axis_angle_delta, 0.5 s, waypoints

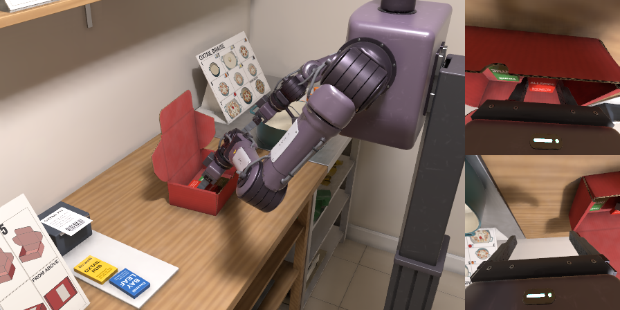R 514 -267 146, 67 5 -74, -8 100 0, 110. L 543 5 44, 54 7 -84, -11 99 1, 57. Base. Camera -135 1123 885, 40 -78 -49, -88 -47 2

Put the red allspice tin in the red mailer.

right position: 0.0 0.0 0.0
left position: -0.1 -0.1 -2.2; rotation: -0.81 -0.58 0.00 0.4; gripper: 7.0
base: 0.0 0.0 0.0
